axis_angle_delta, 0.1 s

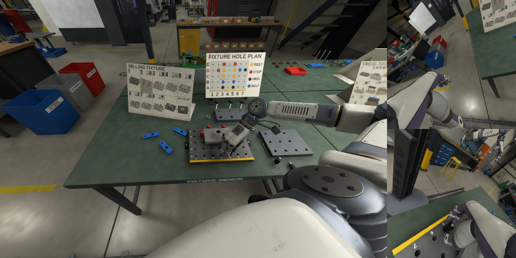R 337 -346 909, -2 7 -100, -8 99 7, 28, tips 15 25 124, 24 69 126, 6 69 125, -10 40 64, -21 39 59. L 412 464 1136, 0 0 -100, -100 0 0, 96, tips 15 12 123, 21 -106 124, 4 -106 125, -13 -107 122, -28 -104 102. Base. Head -28 47. Camera 121 -37 1416, 61 -32 -73, -47 -88 0

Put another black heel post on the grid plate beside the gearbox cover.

right position: 0.0 0.0 2.6; gripper: 2.8; thumb: 0.0 0.0 0.0; index: 0.0 0.0 0.0; middle: 0.0 0.1 0.0; ring: 0.0 0.0 0.2; little: 0.0 0.0 -0.1
left position: 0.0 0.0 0.0
